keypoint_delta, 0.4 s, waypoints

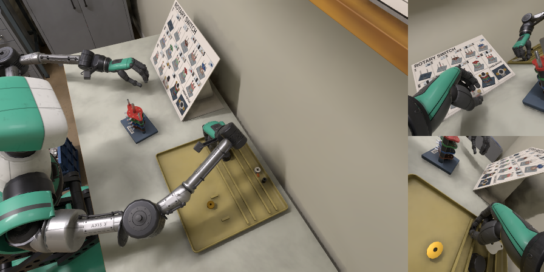R 39 784 518, -2 100 5, -41 -5 91, 2, tips 15 34 124, 16 58 125, 6 44 73, -10 40 64, -21 39 58. L -235 728 778, 64 75 -16, -77 63 -14, 20, tips 15 -30 124, 21 -64 125, 4 -65 125, -12 -65 122, -27 -67 109. Base. Camera 806, 2 82 58, 100 -2 0

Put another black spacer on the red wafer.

R500485499497500505501501496t500506499i501496498m500500496r500500496l500500497 L500499500496504499503498500t500499499i500500500m500501499r500500500 B500500500
